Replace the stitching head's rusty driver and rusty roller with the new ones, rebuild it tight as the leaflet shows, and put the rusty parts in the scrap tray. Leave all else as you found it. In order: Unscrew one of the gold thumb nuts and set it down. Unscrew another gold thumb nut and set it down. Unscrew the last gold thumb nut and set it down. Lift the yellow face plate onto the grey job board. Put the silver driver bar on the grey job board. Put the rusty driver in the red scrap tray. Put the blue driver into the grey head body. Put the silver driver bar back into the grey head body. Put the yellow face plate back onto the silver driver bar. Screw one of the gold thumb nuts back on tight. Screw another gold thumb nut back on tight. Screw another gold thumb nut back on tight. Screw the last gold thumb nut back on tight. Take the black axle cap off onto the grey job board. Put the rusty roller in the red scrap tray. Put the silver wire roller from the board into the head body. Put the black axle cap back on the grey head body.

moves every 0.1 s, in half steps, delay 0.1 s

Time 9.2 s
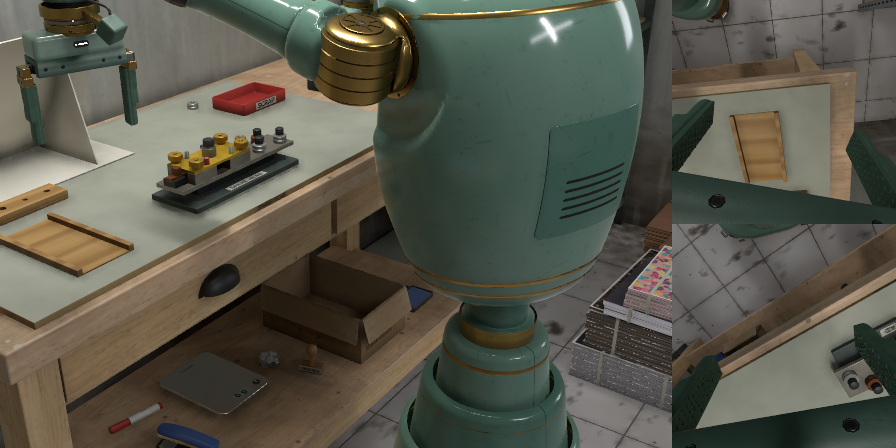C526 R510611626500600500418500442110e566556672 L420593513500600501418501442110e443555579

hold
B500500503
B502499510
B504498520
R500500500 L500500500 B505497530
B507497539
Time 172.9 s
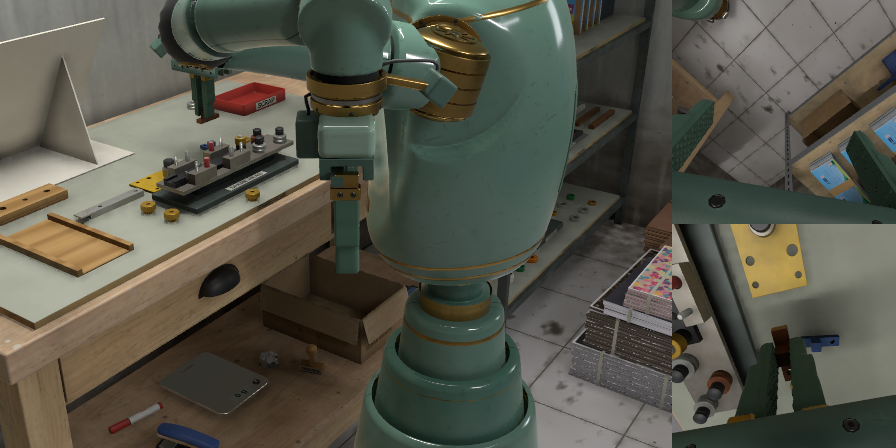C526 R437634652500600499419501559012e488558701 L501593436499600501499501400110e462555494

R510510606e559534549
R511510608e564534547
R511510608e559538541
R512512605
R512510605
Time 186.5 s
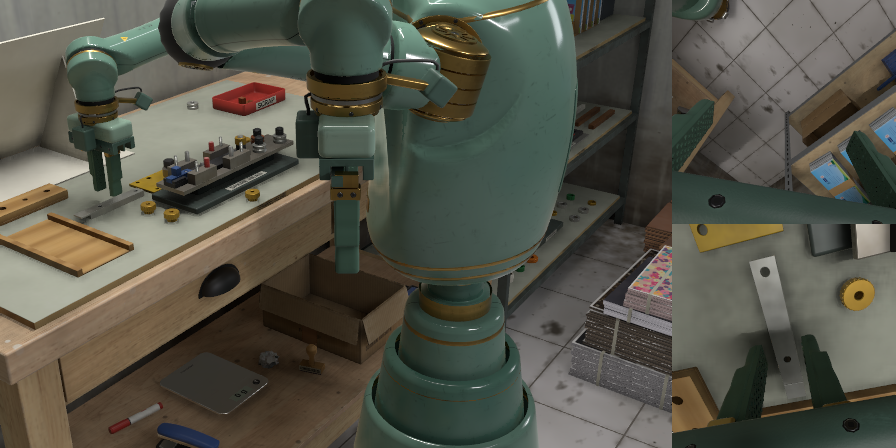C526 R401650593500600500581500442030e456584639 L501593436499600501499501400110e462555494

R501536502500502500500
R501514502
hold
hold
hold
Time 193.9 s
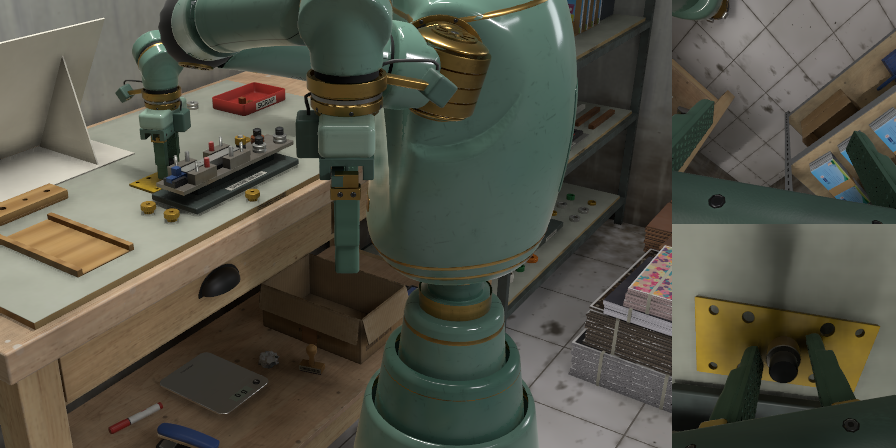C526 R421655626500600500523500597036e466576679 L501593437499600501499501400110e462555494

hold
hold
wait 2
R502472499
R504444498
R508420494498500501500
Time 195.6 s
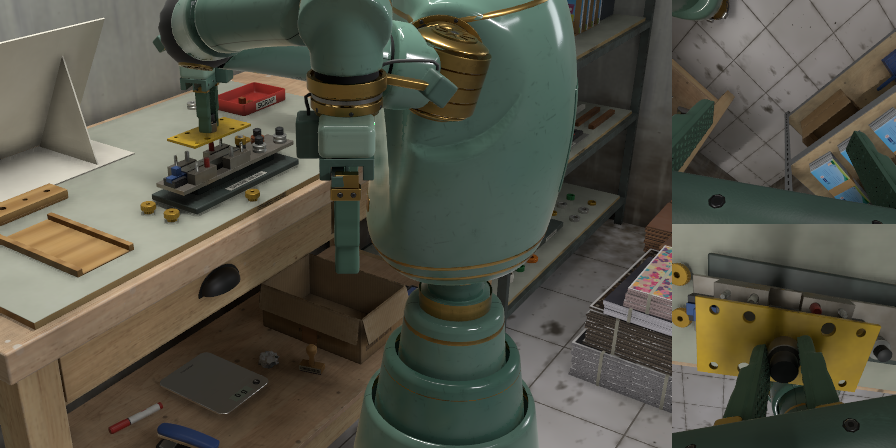C526 R444628611500600500523500597024e468561679 L501593436499600501499501400110e462555494

hold
hold
hold
R494520501
R487540502502498499500
R491534500
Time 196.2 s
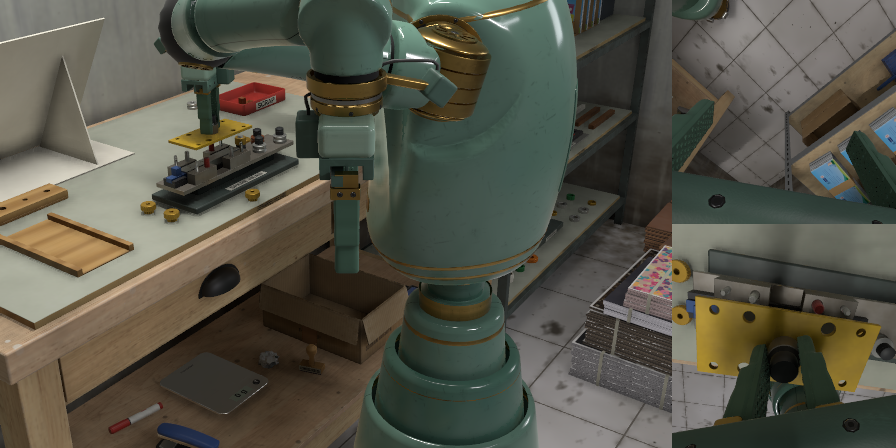C526 R443632611500600500523500597024e467564678 L501593437499600501499501400110e462555494

R497516499
R500510500
R501516502
R500518500
R500516500
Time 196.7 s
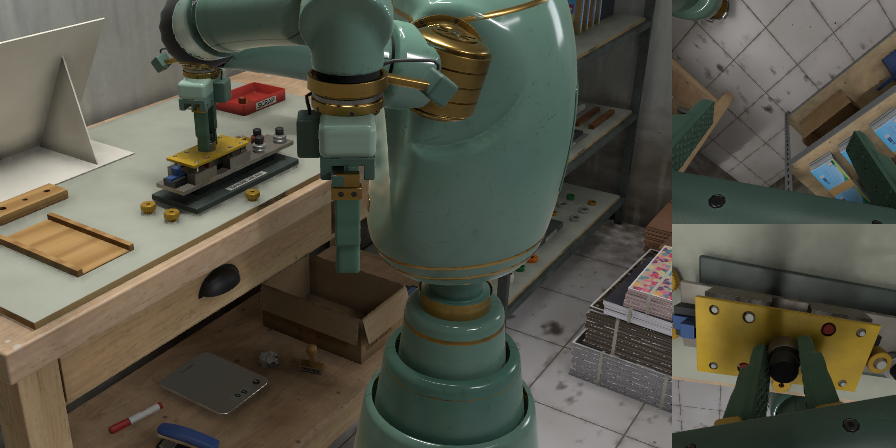C526 R442638611501600500522500598024e466567678 L501593437499600501499501400110e462555494

R502508499
hold
hold
R502502499500500500515
R502502499500500500513
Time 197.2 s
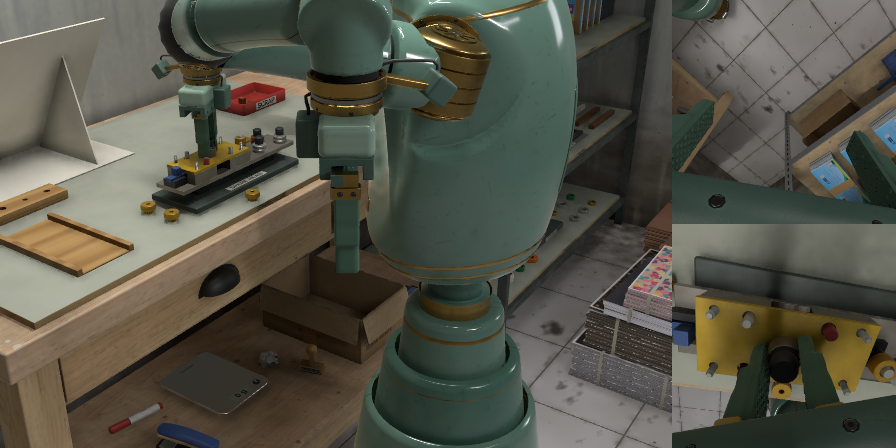C526 R442640611500600500522500597025e466568678 L501593437499600501499501400110e462555494

hold
hold
R500492500
R497454495500494500500e504468498
R493422481498480501500e501448484
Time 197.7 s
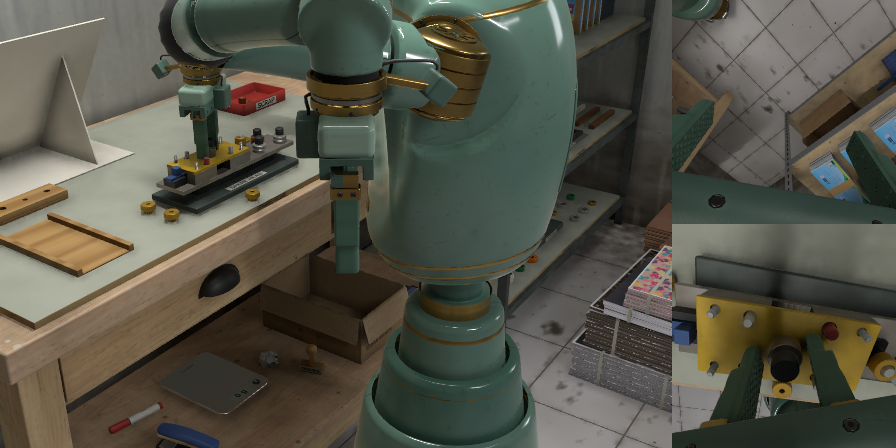C526 R442636611501600500521500598037e466565677 L501593437499600501499501400110e462555494

R481438447500448500500
R469476413500416500500
R463502400500398500500
R464514406500394500500
R470532423498394501500
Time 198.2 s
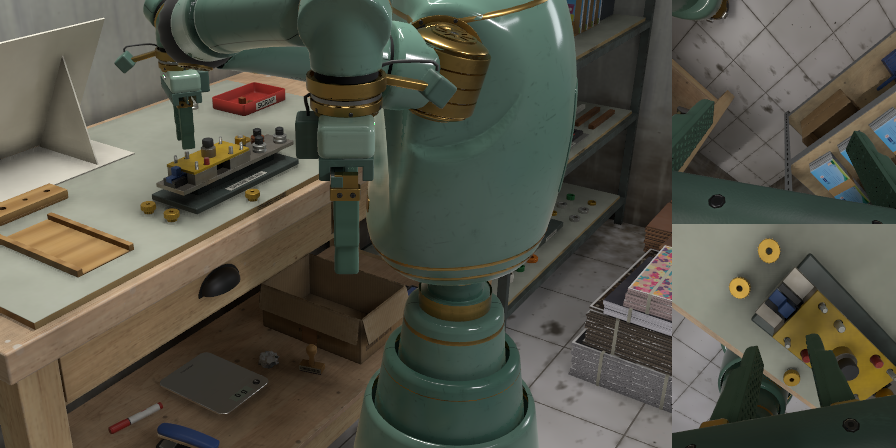C526 R434630590501600501448500586037e459559656 L501593436499600501499501400110e462555494

R479554441498392501500
R484578461499392503500
R490586478499400503500
R496562491498434501500
R500530500498468501500
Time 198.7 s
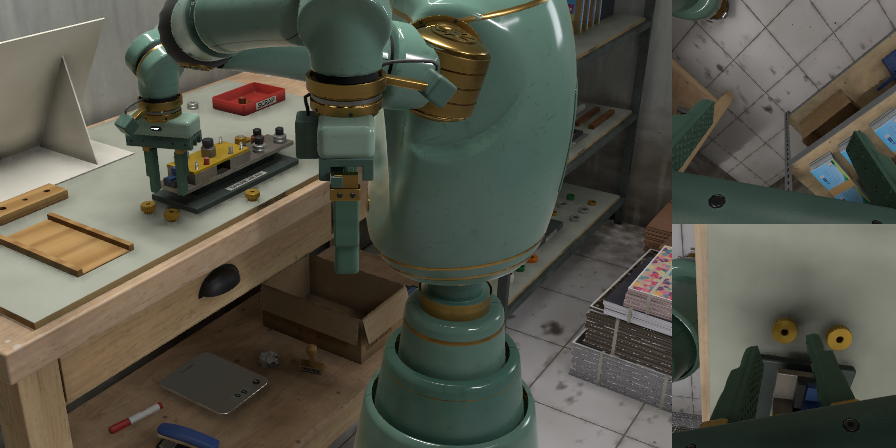C526 R430647580501600501401501514037e456569644 L501593436499600501499501400110e462555494

R501510502
hold
hold
hold
R500520500
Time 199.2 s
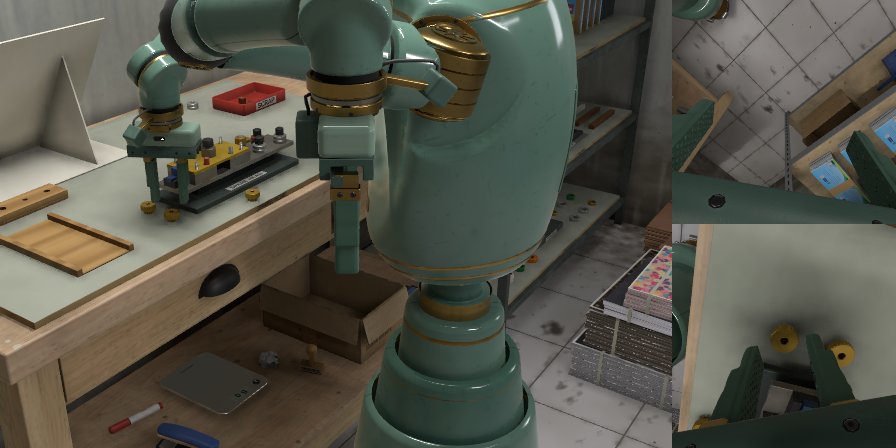C526 R430649580500600500400500510037e456569644 L501593436499600501499501400110e462555494

R501538502
R501530502
R500512500
hold
hold
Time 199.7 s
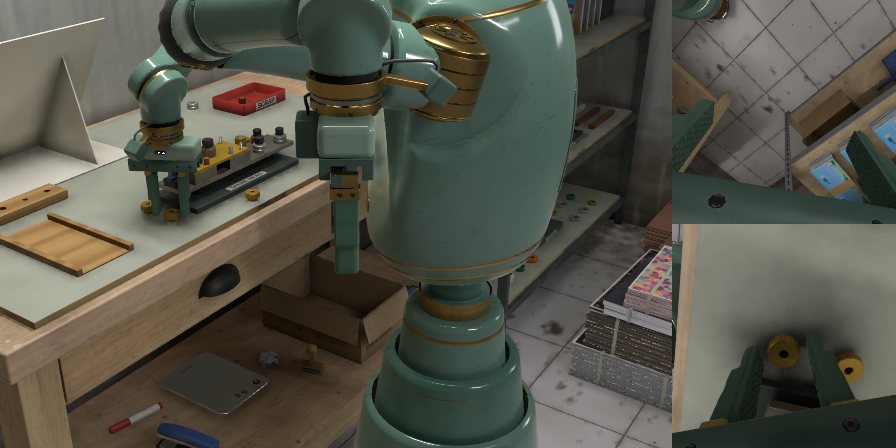C526 R430654580500600500401500510037e456573643 L501593436499600501499501400110e462555494

R501498502500500500476
hold
hold
hold
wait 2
R500470500500492500500
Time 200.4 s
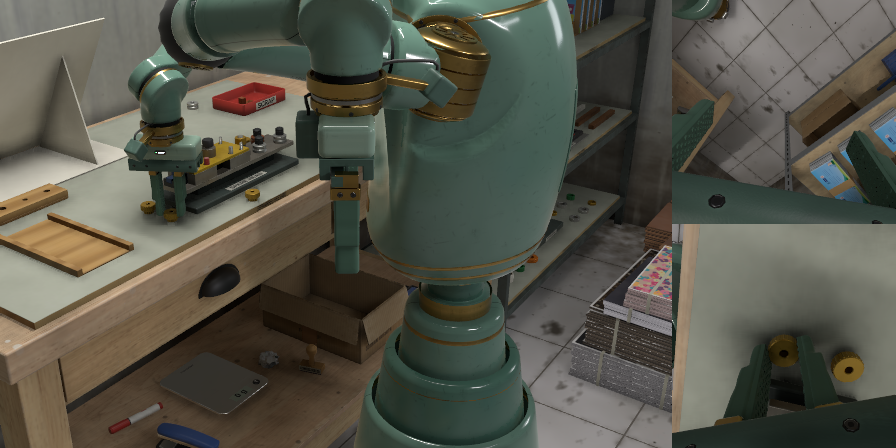C526 R430654581500600500401500510023e456573643 L501593436499600501499501400110e462555494

R500440500500478500500
R503426501500448500500
R503428501500420500500
R502432499500406500500
R502434499500402500500
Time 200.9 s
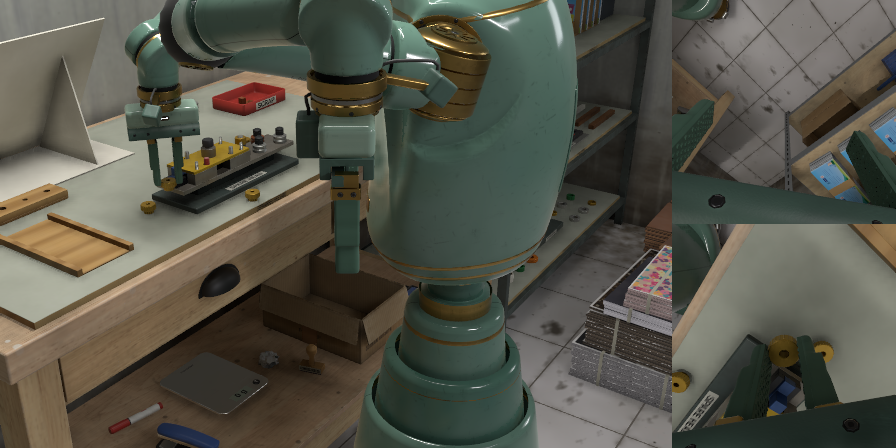C526 R430637581500600500410500456023e457561645 L501593436499600501499501400110e462555494

R504440505500402500500
R508448512500402500500
R515462526502402499500
R521478539502402499500
R525492548500402500500
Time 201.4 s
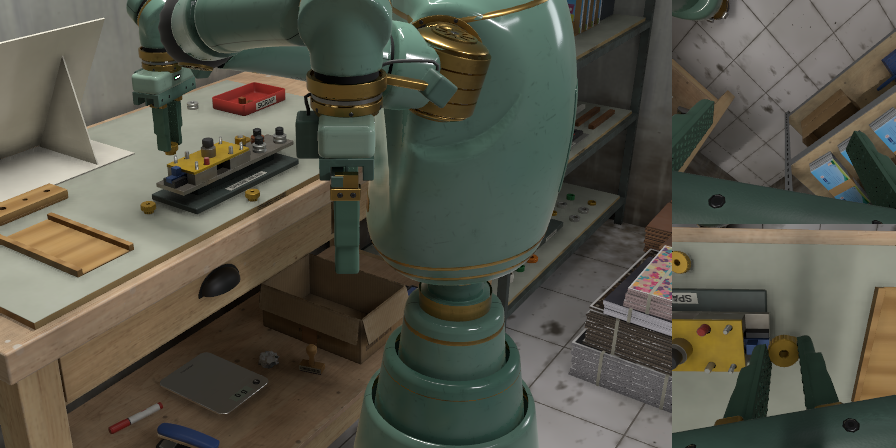C526 R432625586500600500480500402023e460552651 L501593436499600501499501400110e462555494

R526506550500402500500
R521522539502402499500
R514532524502408499500
R506526513502438499500
R502512504500472500500
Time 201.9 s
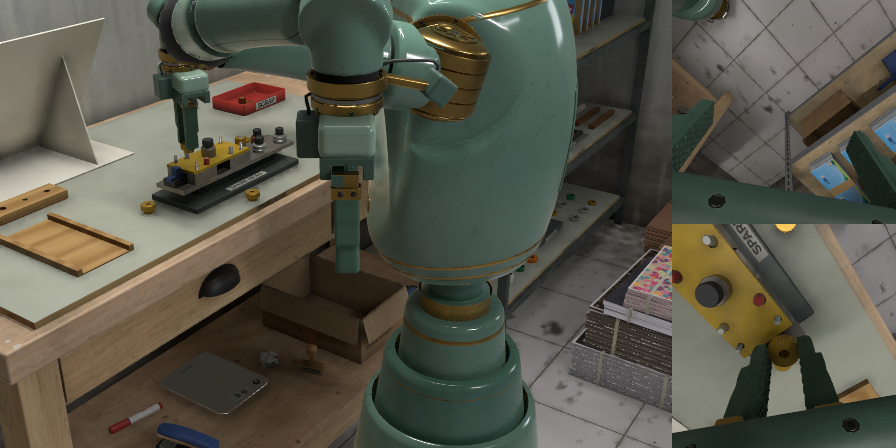C526 R437630594500600500558500419023e462553659 L501593436499600501499501400110e462555494

R502504499500492500500
hold
hold
hold
R509510509
R516520515
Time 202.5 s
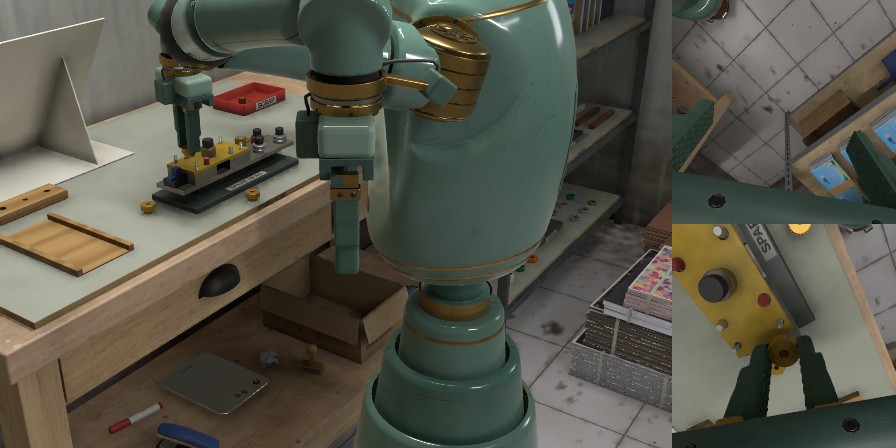C526 R437631594500600500561500421023e462553659 L501593436499600501499501400110e462555494

R512518512
R504514505
R500514500
R500516500
R500510500
